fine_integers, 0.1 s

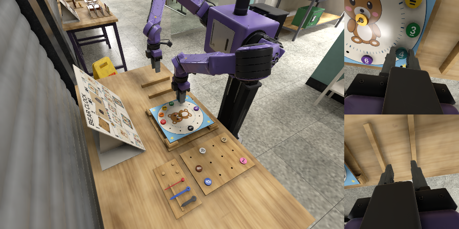R 459 -107 134, 0 0 -100, 17 -99 0, 40. L 390 122 65, -1 0 -100, 17 -99 -1, 26. Base. Camera 636 738 646, -21 -65 -73, -95 32 -2
45889,-10742,13353,31304,2612,41,4000,38964,12195,6479,-31248,-2631,143,2615,0,0,0

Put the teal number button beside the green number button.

45870,-10721,13364,31307,2612,43,4000,39025,12175,6365,-31288,-2641,77,1673,22,-7,3
